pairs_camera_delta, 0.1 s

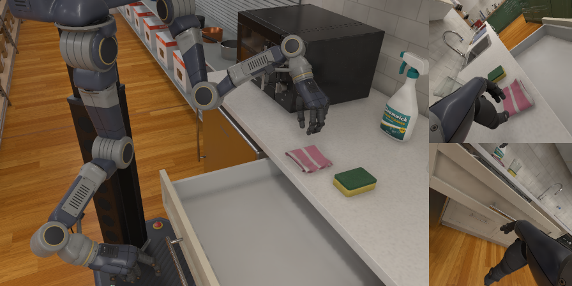R -201 334 910, 26 79 56, 96 -28 -5, 96, tips 15 -13 123, 24 106 124, 7 106 125, -10 40 66, -22 39 59. L 276 -47 1072, 3 86 50, -44 -44 78, 25, tips 15 -27 124, 24 -67 126, 6 -67 125, -10 -40 66, -21 -39 60. Camera 783, 0 -83 -55

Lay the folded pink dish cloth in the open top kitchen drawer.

R: position x=+0 y=+0 z=+0 thumb thumb_x=+0 thumb_y=+1 thumb_z=+0 index index_x=+0 index_y=+1 index_z=+1 middle middle_x=+0 middle_y=+0 middle_z=+0 ring ring_x=+0 ring_y=+0 ring_z=+0 little little_x=+0 little_y=+0 little_z=+0 | L: position x=-1 y=+25 z=+12 rotation rx=+0.1 ry=+0.4 rz=+0.4 thumb thumb_x=+0 thumb_y=+0 thumb_z=+0 index index_x=+0 index_y=+0 index_z=-1 middle middle_x=+0 middle_y=-1 middle_z=+0 ring ring_x=+0 ring_y=+0 ring_z=+0 little little_x=+0 little_y=+0 little_z=+0
